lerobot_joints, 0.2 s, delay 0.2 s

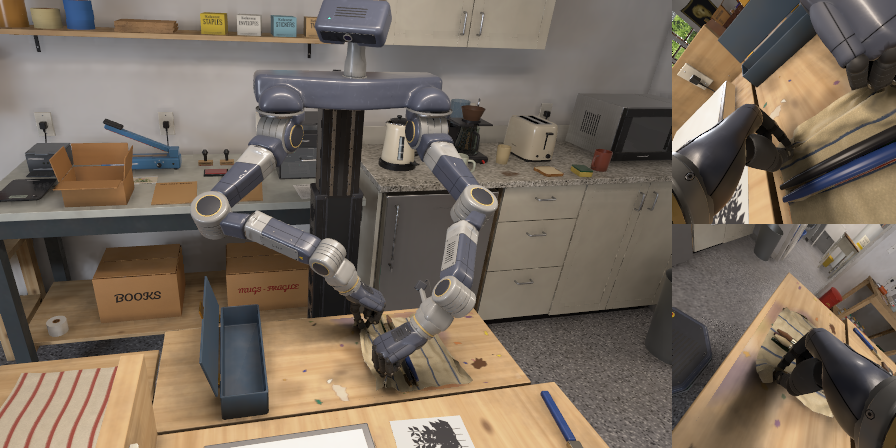R joints 40 59 -101 88 84 -52 -46, 415 -34 29, 0 -3 -100, 1 100 -3, 0, tips 14 39 123, 17 53 124, 6 45 63, -10 43 56, -22 42 51. L joints 3 66 -83 30 112 -59 -80, 584 -32 26, 0 -4 -100, 1 100 -4, 0, tips 15 -39 123, 17 -53 124, 7 -45 63, -10 -43 56, -22 -42 51. Torso joints 670. Base. Camera 1336 -342 777, -87 21 -44, 21 98 5
{"right_j1.pos": 39.9, "right_j2.pos": 59.2, "right_j3.pos": -101.1, "right_j4.pos": 88.2, "right_j5.pos": 83.7, "right_j6.pos": -52.2, "right_j7.pos": -45.5, "right_grip.pos": 0, "right_thumb_x.pos": 14.3, "right_thumb_y.pos": 38.6, "right_thumb_z.pos": 123.4, "right_index_x.pos": 17.0, "right_index_y.pos": 52.6, "right_index_z.pos": 124.4, "right_middle_x.pos": 6.4, "right_middle_y.pos": 45.2, "right_middle_z.pos": 62.6, "right_ring_x.pos": -10.1, "right_ring_y.pos": 42.8, "right_ring_z.pos": 56.0, "right_little_x.pos": -21.8, "right_little_y.pos": 42.1, "right_little_z.pos": 50.9, "left_j1.pos": 3.0, "left_j2.pos": 66.1, "left_j3.pos": -82.8, "left_j4.pos": 30.0, "left_j5.pos": 112.3, "left_j6.pos": -59.4, "left_j7.pos": -79.8, "left_grip.pos": 0, "left_thumb_x.pos": 15.2, "left_thumb_y.pos": -38.8, "left_thumb_z.pos": 123.4, "left_index_x.pos": 16.7, "left_index_y.pos": -52.8, "left_index_z.pos": 123.8, "left_middle_x.pos": 6.7, "left_middle_y.pos": -45.2, "left_middle_z.pos": 63.0, "left_ring_x.pos": -9.9, "left_ring_y.pos": -43.1, "left_ring_z.pos": 55.9, "left_little_x.pos": -21.7, "left_little_y.pos": -41.6, "left_little_z.pos": 51.0, "t1.pos": 670.5, "forward.pos": 0.0, "left.pos": 0.0, "turn_left.pos": 0.0}

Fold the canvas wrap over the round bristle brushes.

{"right_j1.pos": 30.1, "right_j2.pos": 65.8, "right_j3.pos": -100.2, "right_j4.pos": 89.1, "right_j5.pos": 79.4, "right_j6.pos": -55.8, "right_j7.pos": -31.4, "right_grip.pos": 0, "right_thumb_x.pos": 16.3, "right_thumb_y.pos": 47.5, "right_thumb_z.pos": 120.3, "right_index_x.pos": 18.1, "right_index_y.pos": 44.6, "right_index_z.pos": 121.3, "right_middle_x.pos": 6.3, "right_middle_y.pos": 44.5, "right_middle_z.pos": 63.4, "right_ring_x.pos": -10.6, "right_ring_y.pos": 42.2, "right_ring_z.pos": 56.4, "right_little_x.pos": -21.1, "right_little_y.pos": 41.4, "right_little_z.pos": 51.5, "left_j1.pos": 9.5, "left_j2.pos": 64.1, "left_j3.pos": -79.0, "left_j4.pos": 33.9, "left_j5.pos": 114.9, "left_j6.pos": -61.5, "left_j7.pos": -85.0, "left_grip.pos": 0, "left_thumb_x.pos": 16.3, "left_thumb_y.pos": -47.8, "left_thumb_z.pos": 120.3, "left_index_x.pos": 17.7, "left_index_y.pos": -46.6, "left_index_z.pos": 121.6, "left_middle_x.pos": 6.6, "left_middle_y.pos": -45.3, "left_middle_z.pos": 63.0, "left_ring_x.pos": -10.0, "left_ring_y.pos": -43.3, "left_ring_z.pos": 55.7, "left_little_x.pos": -21.3, "left_little_y.pos": -41.3, "left_little_z.pos": 51.3, "t1.pos": 670.9, "forward.pos": 0.0, "left.pos": 0.1, "turn_left.pos": 0.0}
